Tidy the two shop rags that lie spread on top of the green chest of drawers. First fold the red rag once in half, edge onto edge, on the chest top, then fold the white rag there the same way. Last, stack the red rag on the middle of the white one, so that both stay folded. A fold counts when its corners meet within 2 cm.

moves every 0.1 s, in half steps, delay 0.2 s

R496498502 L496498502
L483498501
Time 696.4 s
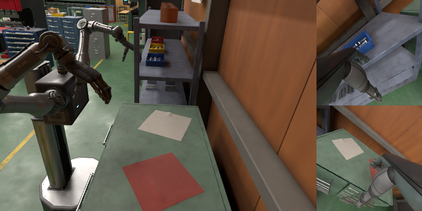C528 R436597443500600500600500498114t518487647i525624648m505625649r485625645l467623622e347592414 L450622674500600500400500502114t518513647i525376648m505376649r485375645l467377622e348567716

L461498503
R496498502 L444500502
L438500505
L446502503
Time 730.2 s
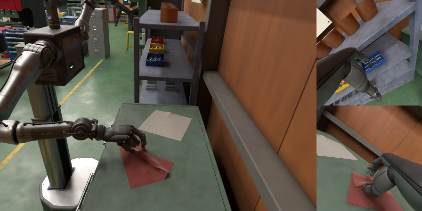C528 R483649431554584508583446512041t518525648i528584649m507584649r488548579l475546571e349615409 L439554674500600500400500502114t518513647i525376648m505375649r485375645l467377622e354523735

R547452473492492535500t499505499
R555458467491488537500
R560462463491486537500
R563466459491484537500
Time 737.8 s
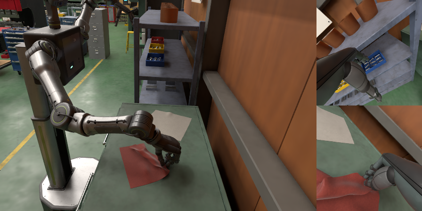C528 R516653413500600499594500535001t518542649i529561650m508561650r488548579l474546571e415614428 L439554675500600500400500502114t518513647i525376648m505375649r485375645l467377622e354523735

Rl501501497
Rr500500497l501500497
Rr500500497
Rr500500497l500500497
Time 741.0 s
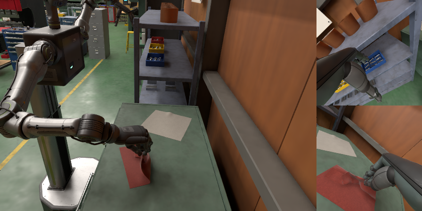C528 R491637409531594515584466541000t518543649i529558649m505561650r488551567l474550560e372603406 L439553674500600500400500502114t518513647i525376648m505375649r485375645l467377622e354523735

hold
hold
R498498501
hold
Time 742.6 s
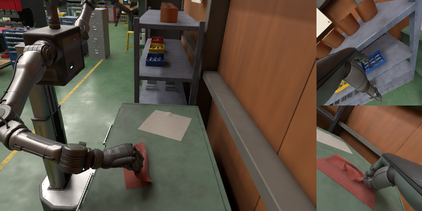C528 R485648397548585522577447535000t519546648i529559649m505557648r488551567l474550560e365609407 L439553674500600500400500502114t518513647i525376648m505375649r485375645l467377622e354523735

hold
hold
hold
hold
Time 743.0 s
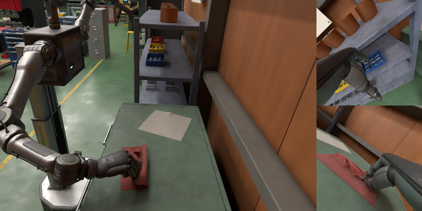C528 R484651394552582524575443533000t519546648i529559649m505557648r488551567l474550560e364612408 L439553674500600500400500502114t518513647i525376648m505375649r485375645l467377622e354523735

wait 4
R496496497500502500500
R495496489
R492496479500504500500
R493496475
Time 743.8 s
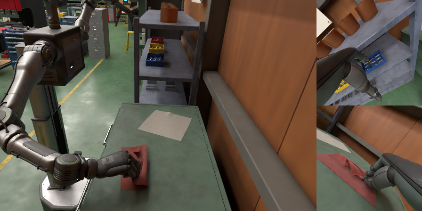C528 R484650394552582524575443533000t519546648i529559649m505557648r488551567l474550560e364612408 L439553674500600500400500502114t518513647i525376648m505375649r485375645l467377622e354523735

R493496477497504499500
R494496483
R496496491
R496496497500500500500
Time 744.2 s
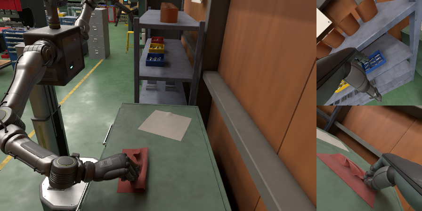C528 R483650389553582522575443532000t519546648i529559649m505557648r488551567l474550560e365611408 L439553674500600500400500502114t518513647i525376648m505375649r485375645l467377622e354523735

hold
hold
hold
Rt501524491i496490496m501493496r500500501l500500501
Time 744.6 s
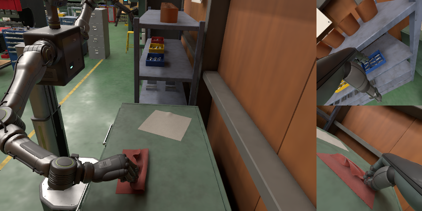C528 R483650388553582522576443532000t519546648i529559649m505557648r488551567l474550560e365611408 L439553674500600500400500502114t518513647i525376648m505375649r485375645l467377622e354523735

Rt500510496i499503500m501504499r500497503l500500503
Rt499494499i501514500m502516501r500499506l501497508
Rt499488499i500518501m501520501r500498507l501498505
Rt499484500i500519499m501517501
Rt500491500i499509499m500507500r500500502l500500502
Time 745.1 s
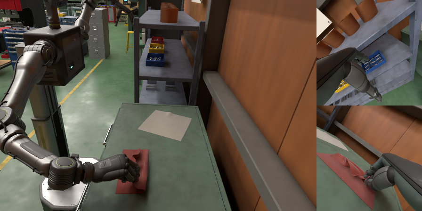C528 R483650388553582522576443532004t518545647i529566650m507567648r488549572l474547566e365611408 L439553674500600500400500502114t518513647i525376648m505375649r485375645l467377622e354523735

Rt500498500i500502499r500500502
Rr500500502l500500502
Ri500499500r500500502l500500502
Rr500500502
R496494502l501500501
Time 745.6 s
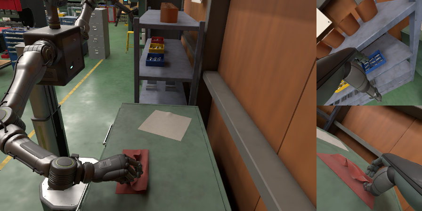C528 R483650388553582522576443532027t518533647i528578649m507579649r488548576l474547569e365611408 L439553674500600500400500502114t518513647i525376648m505375649r485375645l467377622e354523735

R498490501497500504500r500499501l501499501
R497480499495500509500
R499468498493500514500
R504458503492502521500
R513450514490506527500
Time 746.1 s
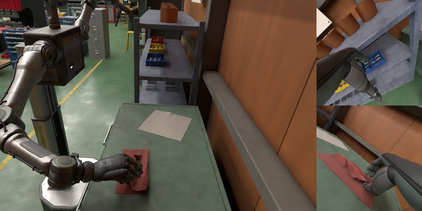C528 R483649388551583521577444532027t518534648i528578649m507578649r489548578l475546571e365609407 L439553674500600500400500502114t518513647i525376648m505375649r485375645l467377622e354523735

R520452524490510531500
R525458530491516533500
R526466536493522532500
R530468541492524530500
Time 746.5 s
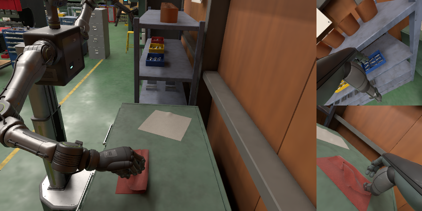C528 R484643389539591516584458533027t518534648i528578649m507578649r489548578l475546571e367603405 L439553674500600500400500502114t518513647i525376648m505375649r485375645l467377622e354523735

R533468546492526530500
R536466547492526530500
R535468546492524530500
R532470540493522528500
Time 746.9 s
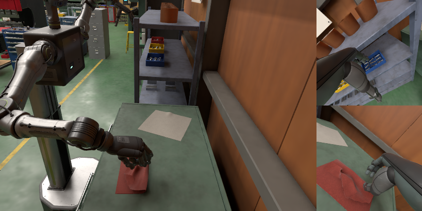C528 R488638395523597508594476523027t518534648i528578649m507578649r489548578l475546571e372600405 L439553674500600500400500502114t518513647i525376648m505375649r485375645l467377622e354523735

R527476534493520523500
R520480528495516518500
R515484522495512513500
R508486516496508511500
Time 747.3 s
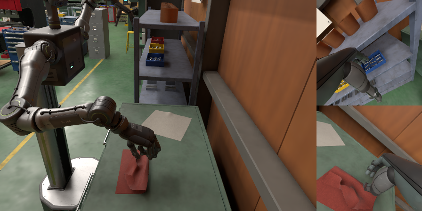C528 R494634401507600502599492510027t518534647i528578649m507578649r489548578l475546571e383602408 L439554674500600500400500502114t518513647i525376648m505375649r485375645l467377622e354523735

R505490511
hold
hold
hold
